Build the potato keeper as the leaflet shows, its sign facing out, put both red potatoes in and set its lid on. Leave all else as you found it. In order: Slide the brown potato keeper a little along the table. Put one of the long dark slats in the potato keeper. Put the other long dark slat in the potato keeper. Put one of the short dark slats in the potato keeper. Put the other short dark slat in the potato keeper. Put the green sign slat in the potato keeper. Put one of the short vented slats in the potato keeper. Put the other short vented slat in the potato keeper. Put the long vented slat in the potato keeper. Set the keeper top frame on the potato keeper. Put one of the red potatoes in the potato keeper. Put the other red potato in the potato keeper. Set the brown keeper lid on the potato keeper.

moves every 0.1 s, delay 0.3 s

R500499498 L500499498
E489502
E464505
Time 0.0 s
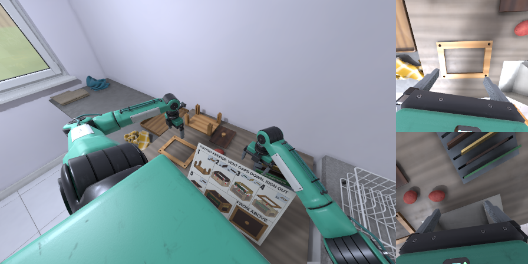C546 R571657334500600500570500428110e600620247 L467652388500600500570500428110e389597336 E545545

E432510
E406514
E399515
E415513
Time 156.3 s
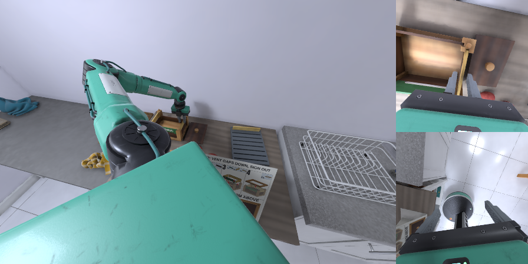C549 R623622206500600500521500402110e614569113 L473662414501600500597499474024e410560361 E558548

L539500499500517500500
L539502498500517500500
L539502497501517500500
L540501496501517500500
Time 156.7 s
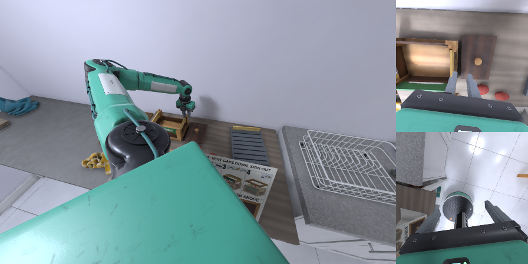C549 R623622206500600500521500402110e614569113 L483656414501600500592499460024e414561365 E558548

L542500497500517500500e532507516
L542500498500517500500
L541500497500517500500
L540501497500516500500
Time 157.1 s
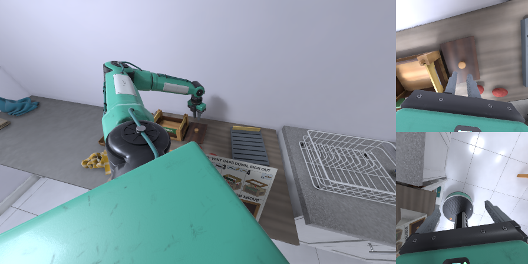C549 R623622206500600500521500402110e614569113 L503657413500600500576500435024e429566373 E558548

L540500498501517500500e535505511
L540500498501517500500
L541499498500517500500
L540501498500517500500
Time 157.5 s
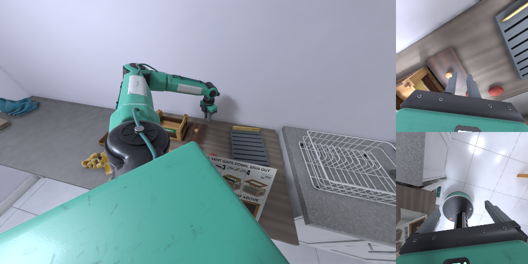C549 R623623206500600500521500402110e614569113 L519658412500600500560500420024e439569376 E558548

L540501498500517499500
L540500498500517499500e539504504
L540500498501516500500
L540500498501516500500
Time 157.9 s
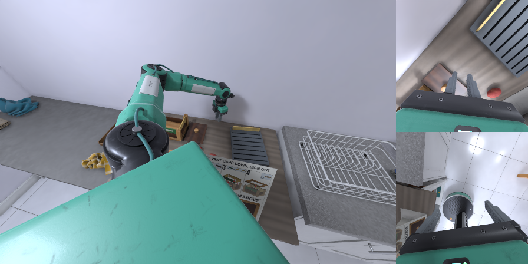C549 R623623205500600500521500402110e614569113 L538659411500600500534500406024e458572381 E558548

L540501498501517500500
L540502499500517500500
L539504499500516500500
L539508500501511500500e546508492
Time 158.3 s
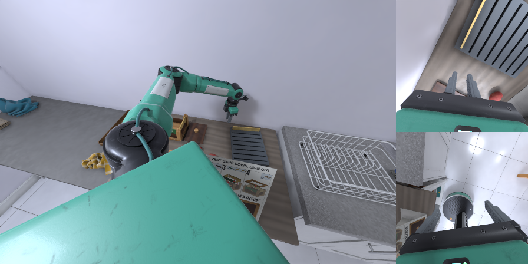C549 R623623205500600500521500402110e613569113 L554660411500600500513500401024e471574381 E558548

L539512501501506500500
L539517502
L537521503
L527524503
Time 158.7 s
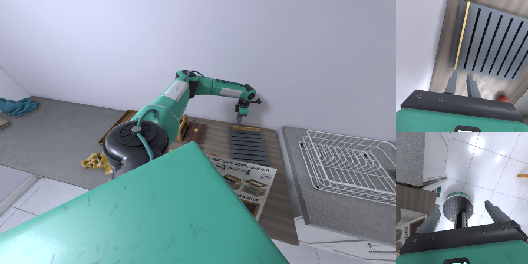C549 R623622205500600500521500402110e613569112 L571662411499600500491500400024e489577379 E558548

L515524502
L505521501501500499500
L500516500
L498508500
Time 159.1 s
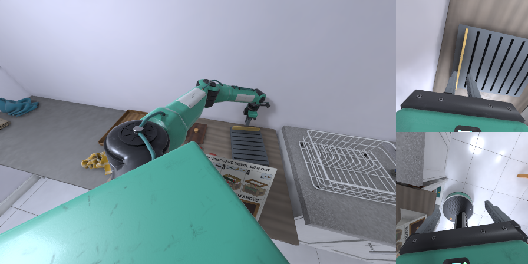C549 R623622205500600500521500402110e613569113 L587672413499600500489500401024e511586369 E558548

hold
hold
L499499499
hold
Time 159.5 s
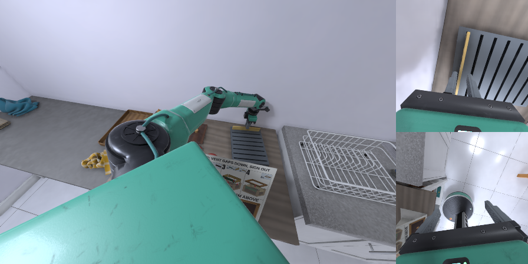C549 R623622205500600500521500402110e613569112 L588678413500600500489500401024e514589367 E558548

hold
L498499499
hold
hold
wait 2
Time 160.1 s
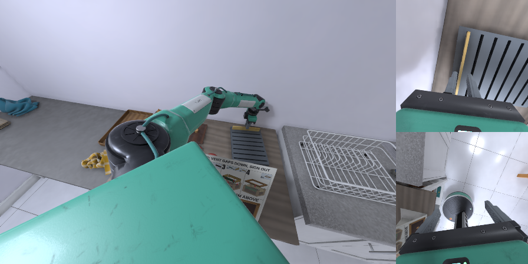C549 R623622205500600500521500402110e613569112 L588678413500600501489501401024e513589368 E558548

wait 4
L499506501
L500513502
L500516501499500499500
L499514501
L498509500500501500500
hold
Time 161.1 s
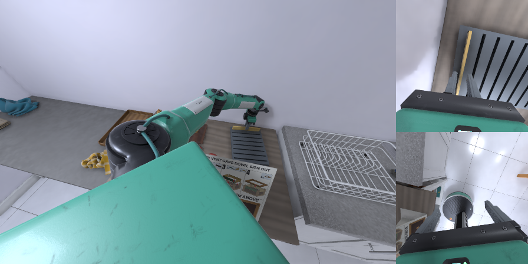C549 R623622205500600500521500402110e613569113 L589681413500600500489500401024e516592366 E558548

hold
hold
hold
L498499499500500500476
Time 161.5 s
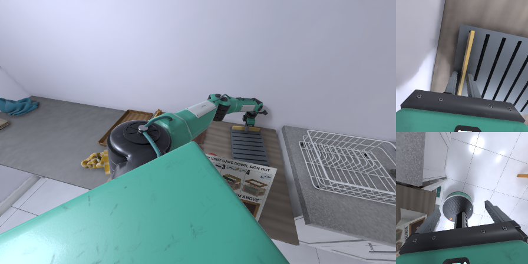C549 R623622205500600500521500402110e613569112 L589686414500600500488500401024e519595362 E558548

hold
hold
hold
hold
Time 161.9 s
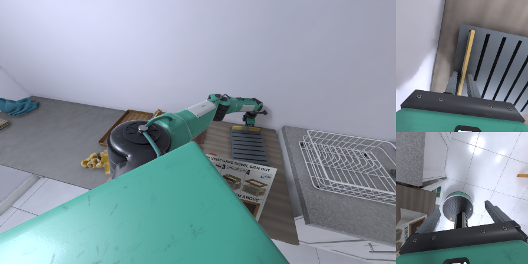C549 R623622205500600500521500402110e613569112 L589686414500600500488500401005e519595362 E558548

hold
L499488499
L499477500e493485509
L497466500
L492460498
